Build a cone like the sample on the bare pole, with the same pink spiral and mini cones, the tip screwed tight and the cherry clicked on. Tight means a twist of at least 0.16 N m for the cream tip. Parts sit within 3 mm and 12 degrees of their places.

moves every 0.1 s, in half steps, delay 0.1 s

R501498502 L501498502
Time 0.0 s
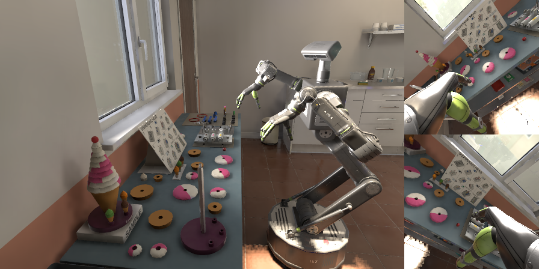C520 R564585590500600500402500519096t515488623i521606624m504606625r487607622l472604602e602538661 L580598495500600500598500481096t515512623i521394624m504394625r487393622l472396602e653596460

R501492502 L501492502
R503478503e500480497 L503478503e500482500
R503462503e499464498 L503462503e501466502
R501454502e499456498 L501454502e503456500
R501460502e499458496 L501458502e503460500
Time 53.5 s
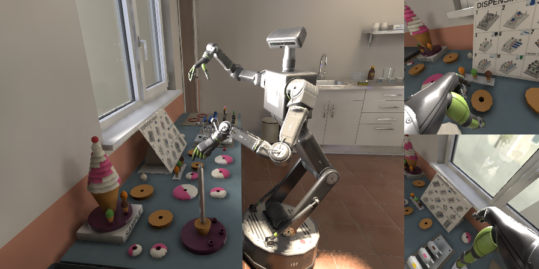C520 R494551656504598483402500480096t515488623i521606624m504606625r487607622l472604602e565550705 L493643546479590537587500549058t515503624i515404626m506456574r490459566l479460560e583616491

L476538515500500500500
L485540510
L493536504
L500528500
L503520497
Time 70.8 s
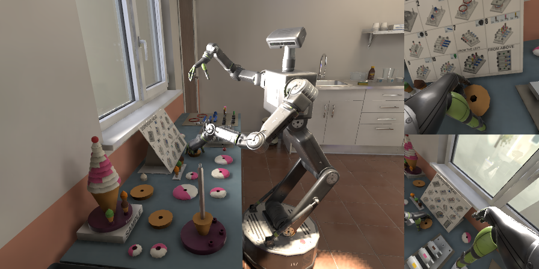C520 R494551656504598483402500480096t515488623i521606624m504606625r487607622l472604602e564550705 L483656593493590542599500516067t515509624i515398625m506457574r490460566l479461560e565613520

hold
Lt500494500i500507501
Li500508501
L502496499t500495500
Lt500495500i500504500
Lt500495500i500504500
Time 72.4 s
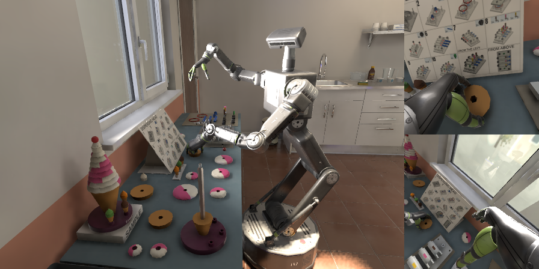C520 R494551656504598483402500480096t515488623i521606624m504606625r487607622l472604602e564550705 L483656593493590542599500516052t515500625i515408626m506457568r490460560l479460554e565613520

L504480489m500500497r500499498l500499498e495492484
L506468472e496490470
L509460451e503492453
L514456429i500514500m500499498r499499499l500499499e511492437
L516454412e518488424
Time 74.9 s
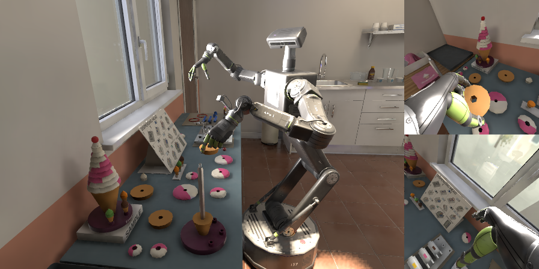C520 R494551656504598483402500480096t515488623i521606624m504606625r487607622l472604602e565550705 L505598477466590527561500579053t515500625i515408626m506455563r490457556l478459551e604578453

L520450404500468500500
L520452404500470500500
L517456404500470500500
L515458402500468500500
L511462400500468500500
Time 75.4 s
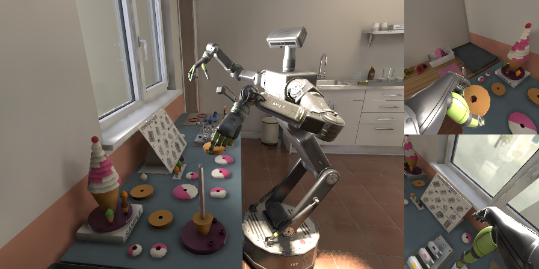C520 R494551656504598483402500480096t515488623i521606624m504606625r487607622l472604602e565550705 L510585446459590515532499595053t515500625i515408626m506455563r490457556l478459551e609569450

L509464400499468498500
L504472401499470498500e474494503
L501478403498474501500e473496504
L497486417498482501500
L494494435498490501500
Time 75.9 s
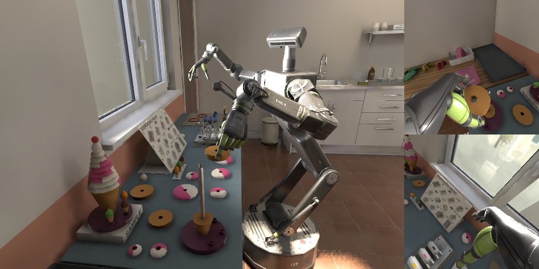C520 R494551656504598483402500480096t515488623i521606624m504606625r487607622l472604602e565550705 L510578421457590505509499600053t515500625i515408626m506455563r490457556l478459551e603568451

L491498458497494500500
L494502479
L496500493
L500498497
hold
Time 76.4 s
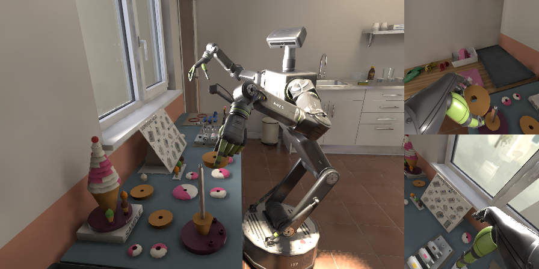C520 R494551656504598483402500480096t515488623i521606624m504606625r487607622l472604602e565550705 L508579412457590503506500600053t515500625i515408626m506455563r490457556l478459551e598569452

hold
L501496502
hold
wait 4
L504496505
L502496506
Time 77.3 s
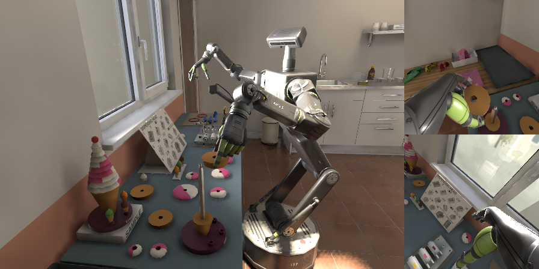C520 R494551656504598483402500480096t515488623i521606624m504606625r487607622l472604602e565550705 L508579412457590502505500600053t515500625i515408626m506455563r490457556l478459551e598569452

hold
hold
hold
L495498504
L489498509
L477498516
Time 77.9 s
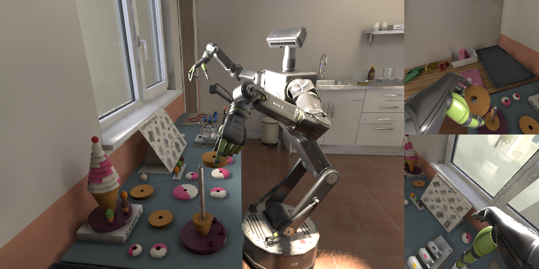C520 R494551656504598483402500480096t515488623i521606624m504606625r487607622l472604602e565550705 L507579413457590502506500600053t515500625i515408626m506455563r490457556l478459551e596569453

L465500524500502500500
L460502527
L463502525
L476504517500500500500
L488510510
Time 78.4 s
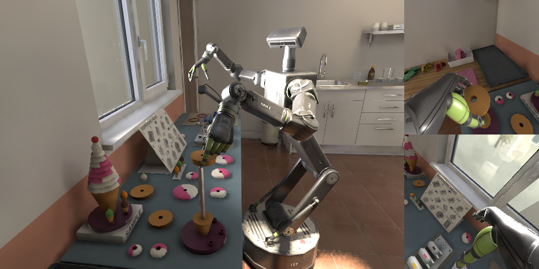C520 R494551656504598483402500480096t515488623i521606624m504606625r487607622l472604602e565550705 L498580418458590503506500600053t515500625i515408626m506455563r490457556l478459551e588570456

L495516504
L501518502
L503518500
L501520502
L501522502
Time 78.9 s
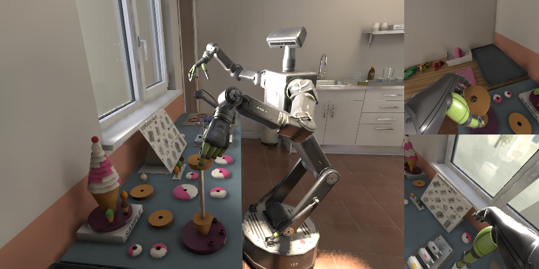C520 R494551656504598483402500480096t515488623i521606624m504606625r487607622l472604602e565550705 L496585420458591503507500600053t515500625i515408626m506455563r490457556l478459551e588573457

L501524502
L503536500
L503550503
L501564502e516518500
L501576502e516520500
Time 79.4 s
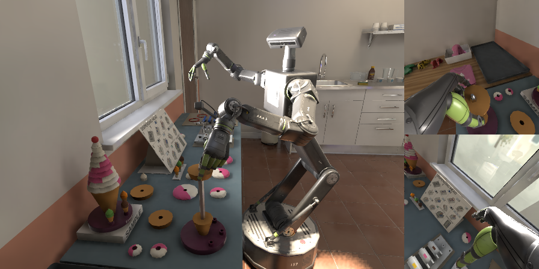C520 R494551656504598483402500480096t515488623i521606624m504606625r487607622l472604602e565550705 L496595420458591503507500600053t515499625i515408626m506455563r490457556l478459551e590576457

L501582502
L501584502
L501584502
L501584502
L501574502
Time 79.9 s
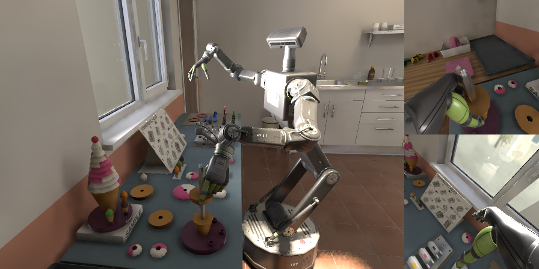C520 R494551656504598483402500480096t515488623i521606624m504606625r487607622l472604602e565550705 L496620420458591503507499600053t515499625i515408626m506455563r490457556l478459551e594585459

L501562502
L501548502
L501532502
L501518502
L501510502
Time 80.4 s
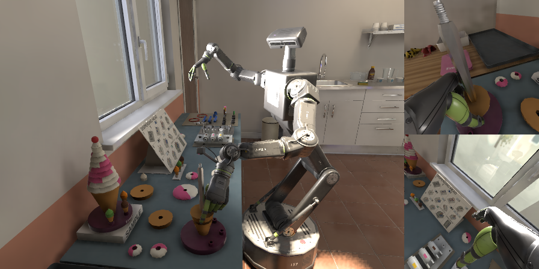C520 R494551656504598483402500480096t515488623i521606624m504606625r487607622l472604602e565550705 L496635420458590503507499600053t515499625i515408626m506455563r490457556l478459551e594590461

hold
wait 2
L500500500t501489501i500511501
Lt500496500i500504500
L501500502t500501500i500499500
Lt500503500i500497500
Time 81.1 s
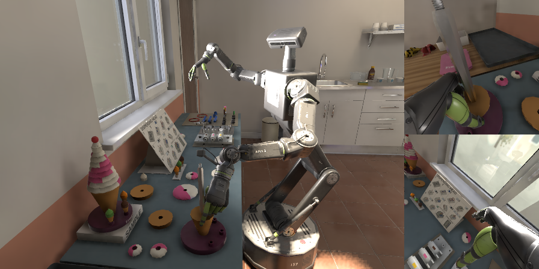C520 R494551656504598483402500480096t515488623i521606624m504606625r487607622l472604602e565550705 L496636420457590503507499600055t515500624i514407625m506455563r490457556l478459551e593590461

Lt500505500i500495500
Lt501507500i501494500m500501505r500502503l500500503
Lt501504500i501495500m500501506r500501503l500501503
Lt500502500m500500506r500502506l501502506
Lm500500506r500501504
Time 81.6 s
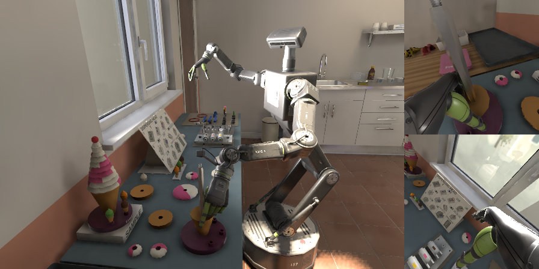C520 R494551656504598483402500480096t515488623i521606624m504606625r487607622l472604602e565550705 L496636420458590503507499600065t515508624i515399625m506456568r490458559l478459554e593590461

Lm500501505l500500503
L502498499r500500502l500500502
Lm500500502r500500502
L503496500r500500502
Lr500500502l501500501
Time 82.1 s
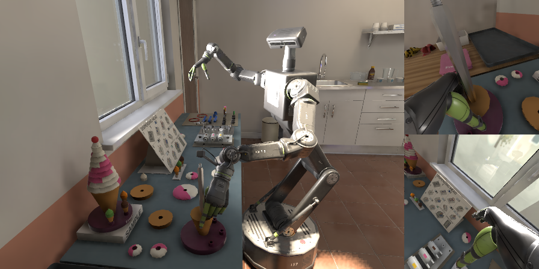C520 R494551656504598483402500480096t515488623i521606624m504606625r487607622l472604602e565550705 L496636420458590503507499600065t515508624i515399625m506456574r490459564l478461559e593590461

L503494500
L506490501
L508482501r500501501
L513476500
L513476500
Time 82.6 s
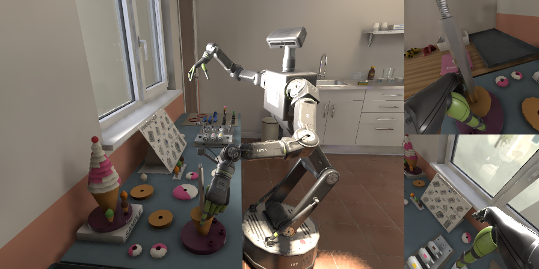C520 R494551656504598483402500480096t515488623i521606624m504606625r487607622l472604602e565550705 L497634420457590503507499600065t515508624i515399625m506456574r490460566l479461559e594589461

L511480501e508486491
L508486501
hold
hold
hold
hold
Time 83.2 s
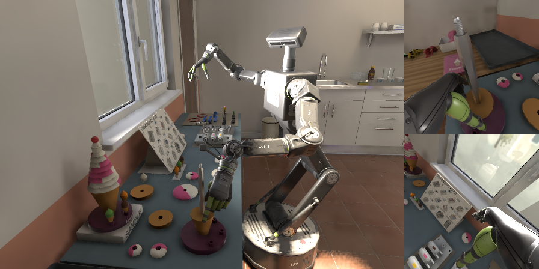C520 R494551656504598483402500480096t515488623i521606624m504606625r487607622l472604602e565550705 L499630419458590503507499600065t515508624i515399625m506456574r490460566l479461559e597587459

hold
L500498500
hold
L501498502
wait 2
L507490502t500495500i500505500
L512484505t500489500i500511500
L524478514t500489500i500511500
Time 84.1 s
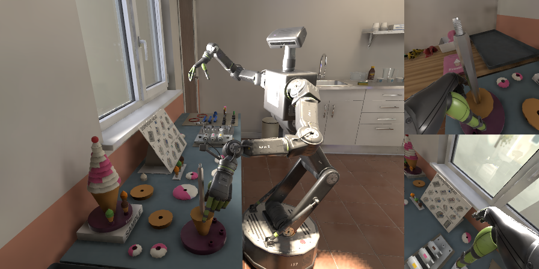C520 R494551656504598483402500480096t515488623i521606624m504606625r487607622l472604602e565550705 L499630420458590503507499600063t515506625i515401626m506456574r490460566l479461559e597587458

L534474529500502500500t500490500i500511500
L540480545500504497500t500489500i500512500
L538488562499504496500t500489500i500511500
L526496577499506496500t500490500i500510500
L512502584501510494500t500492500i500505500
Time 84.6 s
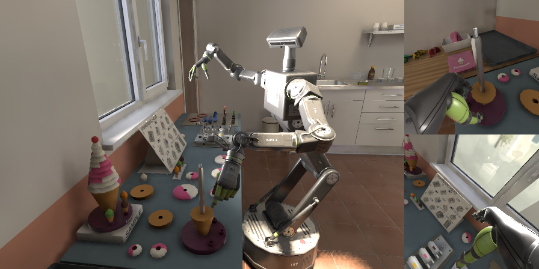C520 R494551656504598483402500480096t515488623i521606624m504606625r487607622l472604602e565550705 L508625431459591504509500600033t515487625i515422626m506456574r490460566l479461559e608582454

L492508592501512492500t500500499i500503500
L479510597500512490500t500495499i500508499m500500498r500499498l500500499e461528519
L466510598498512491500t500499500i500503500m500501500r500499500l500501500e446534526
L456508595499512493500t500493500i500506499m500500499r500500499l500500499e437538534
L451508595499512493500t500500501i500496500m500500501r500500501l500500501e430536541
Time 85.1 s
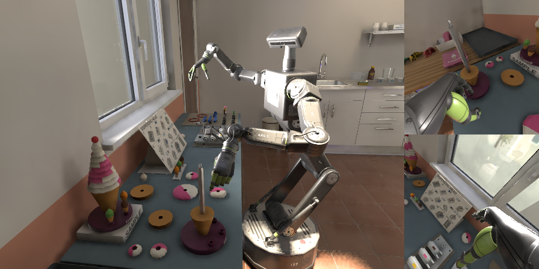C520 R494551656504598483402500480096t515488623i521606624m504606625r487607622l472604602e565550705 L505628454466594506519500598022t515480624i515430625m506456573r490459565l479461559e601588458

L448506591499512493500t500501500
L450506590498512491500t500502500r500500501
L451504592496512493500
L451500592498512494500
L452500593498512494500
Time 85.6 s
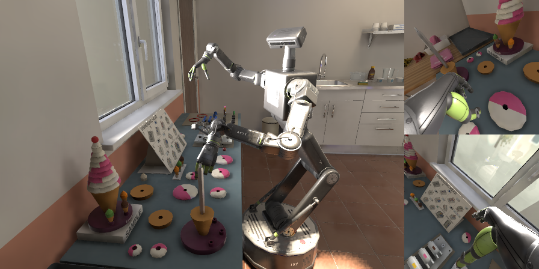C520 R494551656504598483402500480096t515488623i521606624m504606625r487607622l472604602e565550705 L491630480474596508530500595024t515480624i515426625m507456574r490460566l479461560e581596471

L454498595496512493500e433498560
L458496597496512493500e436492560
L462492596498512494500
L465492596498512494500
L467492599496512493500
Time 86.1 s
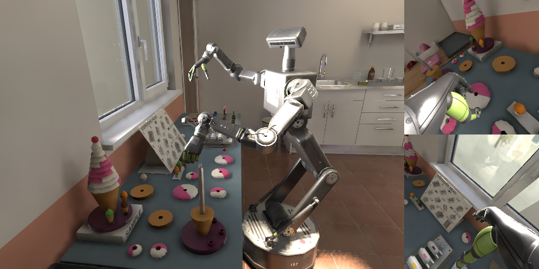C520 R494551656504598483402500480096t515488623i521606624m504606625r487607622l472604602e565550705 L477630509482598508542500591024t515480624i515426625m507456574r490460566l479461560e561596492

L472492598496512493500
L474492594498512494500
L477492586499510496500e462478567
L482496569499506498500
L488500551
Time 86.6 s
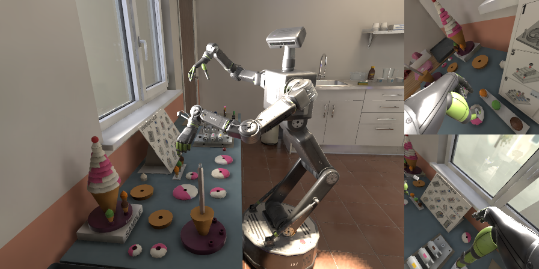C520 R494551657504598483402500480096t515488623i521606624m504606625r487607622l472604602e565550705 L469628535489599507551500586024t515480624i515426625m507456574r490460566l479461560e550592511

L494504531500502500500
L497504513
L500502503
L500500500
hold
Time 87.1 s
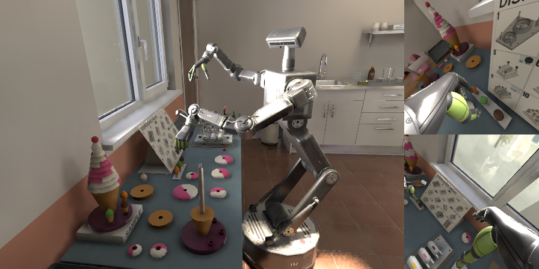C520 R494551656504598483402500480096t515488623i521606624m504606625r487607622l472604602e565550705 L467629541489599506552500586024t515480624i515426625m507456574r490460566l479461560e549591515

hold
hold
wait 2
L503498495
hold
hold
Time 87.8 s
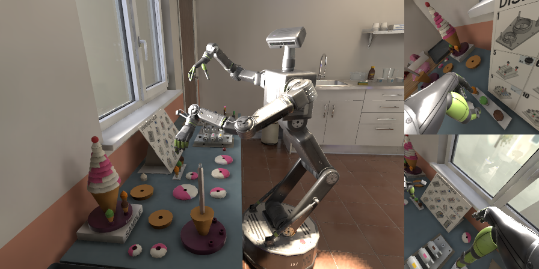C520 R494551656504598483402500480096t515488623i521606624m504606625r487607622l472604602e565550705 L467629541489599506552500586024t515480624i515426625m507456574r490460566l479461560e549591515

hold
L500504497
L496510495
L492520494
L490528490
L490536490
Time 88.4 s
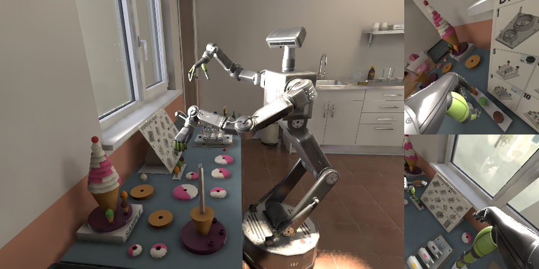C520 R494551656504598483402500480096t515488623i521606624m504606625r487607622l472604602e565550705 L466632540489599506552500586024t515480624i515426625m507456574r490460566l479461560e549591516

L491538492
L496538495500498500500
L502534496
L503526497
L502518499
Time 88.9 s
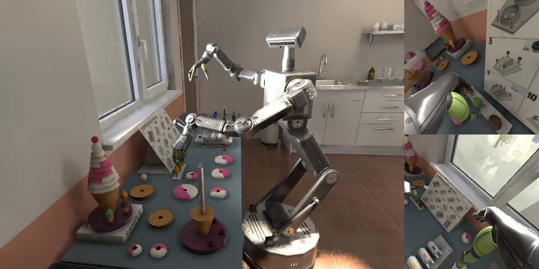C520 R494551656504598483402500480096t515488623i521606624m504606625r487607622l472604602e565550705 L464644539490599506551500586024t515480624i515426625m507456574r490460566l479461560e550594519

L503514500
L503510497
L503504497
hold
hold
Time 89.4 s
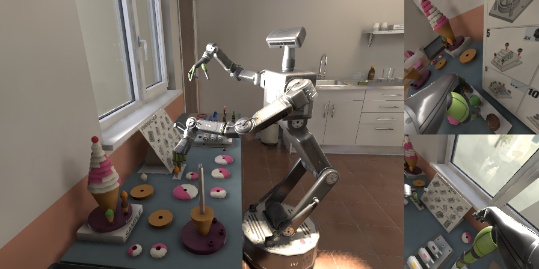C520 R494551656504598483402500480096t515488623i521606624m504606625r487607622l472604602e565550705 L464647539490599506551500586024t515480624i515426625m507456574r490460566l479461560e550595520

Lt500494500i500504500
hold
Li500504500
Lt500495500i500504500
Lt500496500i500504500
Lt500496500i500504500
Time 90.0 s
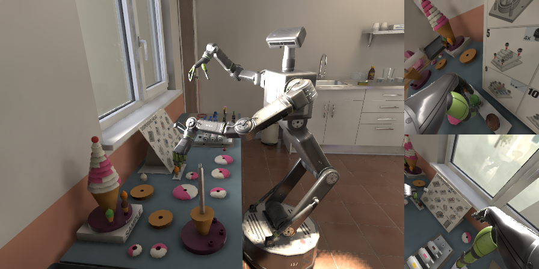C520 R494551656504598483402500480096t515488623i521606624m504606625r487607622l472604602e565550705 L464647539490599506551500586015t515474624i516431625m507456574r490460566l479461560e550595520

Lt500501500i500502500
Lt500496499i500503499r500500499l500500499
Lt501491498i501507498m500500497r500500497l500500497
Lt501488496i501510497l501500497
Lt501489497m500500497r500500497
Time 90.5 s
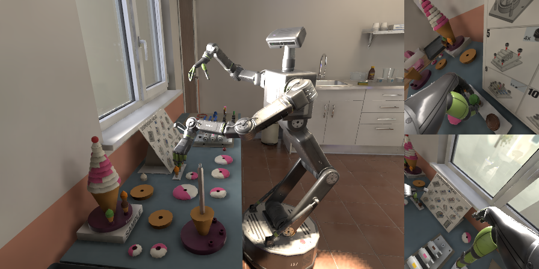C520 R494551656504598483402500480096t515488623i521606624m504606625r487607622l472604602e565550705 L464647539489599506551500586012t515471624i516433625m507456573r490460565l478461559e550595520

Li501510497m500500497r500500497l501499498
Lm500500497l501500498
Lm500500497r500500497l500500498
Li501510498m500500497r500500497l500500498
L503496497
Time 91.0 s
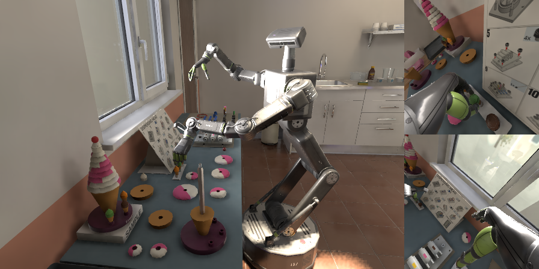C520 R494551656504598483402500480096t515488623i521606624m504606625r487607622l472604602e565550705 L464647539489599506551500586011t515471624i515434625m507456568r490460560l479460555e550595520

L503488497m500500497r500499497l500499498
L506478495
L513468487
L522462477m500499498r499499499l500499499e504496461
L535464461
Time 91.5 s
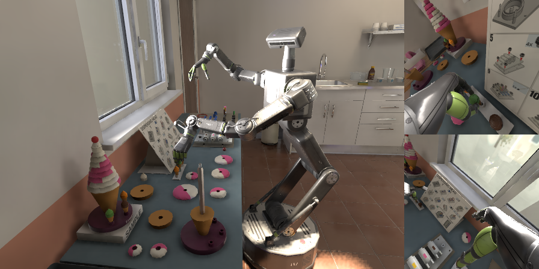C520 R494551656504598483402500480096t515488623i521606624m504606625r487607622l472604602e565550705 L465643538489599506551500586011t515471624i515434625m507456565r490459557l479459552e550595517

L547466444500502500500
L557474428r500498499
L562482418502504499500
L564488414502504499500
L561490411500504500500e558500413
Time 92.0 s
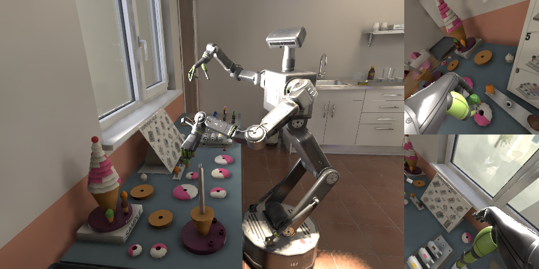C520 R494551656504598483402500480096t515488623i521606624m504606625r487607622l472604602e565550705 L479635519489599507553500585011t515471624i515434625m507455563r490457556l478458551e563599492

L559490408500504500500
L556490408500504500500
L553490407500504500500
L552488406500504497500
L551488404500504497500e568468434
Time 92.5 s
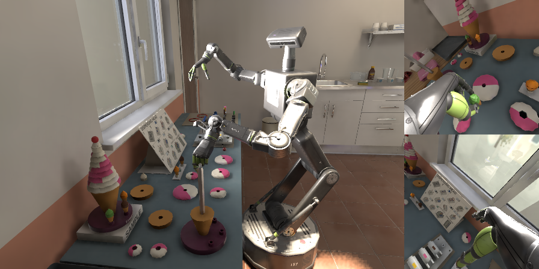C520 R494551656504598483402500480096t515488623i521606624m504606625r487607622l472604602e565550705 L495633494489599507556500583011t515471624i515434625m507455563r490457556l478459551e581595471

L548488404500504500500e570462437
L545486404e569460446
L542486403500502500500e569456454
L541486402500504500500
L539486399500504500500
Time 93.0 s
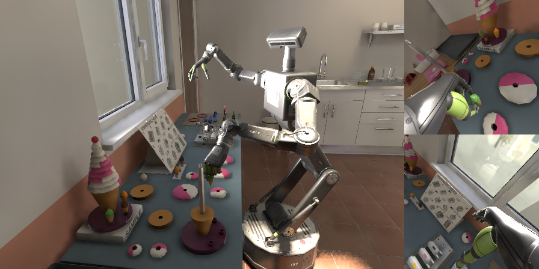C520 R494551656504598483402500480096t515488623i521606624m504606625r487607622l472604602e565550705 L507630468490599507559500581011t515471624i515434625m507455563r490457556l478458551e601583456

L536488398500504500500
L533488401500504500500
L530488401500504500500t500490497l500500499
L526490399500504500500
L520492395
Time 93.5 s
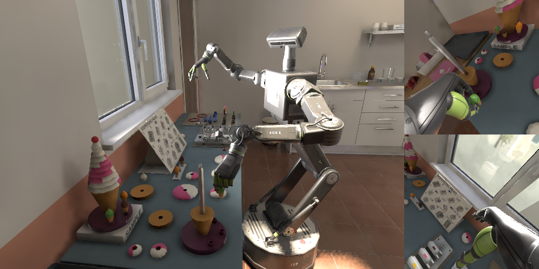C520 R494551656504598483402500480096t515488623i521606624m504606625r487607622l472604602e565550705 L515627442491599508562499579011t515471624i515434625m507455563r490457556l478458551e612573451

L513496396500504500500
L500502399
L487510405498502501500
L473516416498502501500
L464522431498504501500
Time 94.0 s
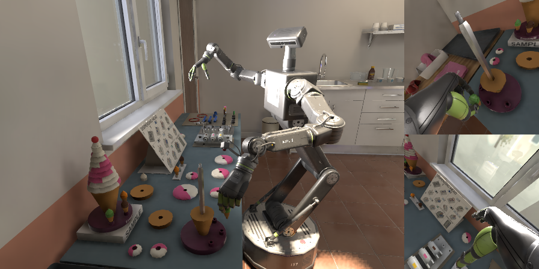C520 R494551656504598483402500480096t515488623i521606624m504606625r487607622l472604602e565550705 L515628411491599508564499577011t514470624i515434625m507455563r490457556l478459551e605576453

L461528452
L462530469
L473522486
L487512497
L498506501
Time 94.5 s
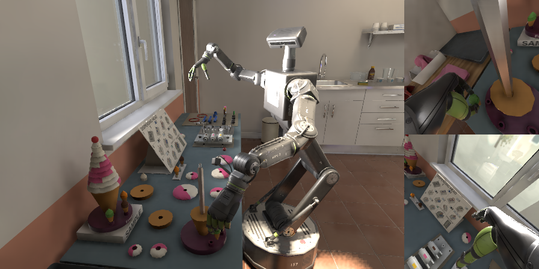C520 R494551656504598483402500480096t515488623i521606624m504606625r487607622l472604602e565550705 L506635401491599509565499576011t514470624i515434625m507455563r490457556l478459551e590580458

L500502503
hold
hold
hold
hold
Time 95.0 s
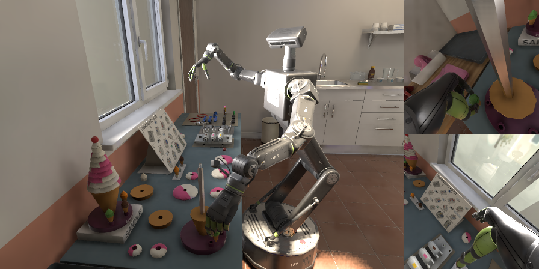C520 R494551656504598483402500480096t515488623i521606624m504606625r487607622l472604602e565550705 L506637401491599508565500576011t514470624i515434625m507455563r490457556l478459551e588580459

L501496502
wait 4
L501496504
hold
L503496503
hold
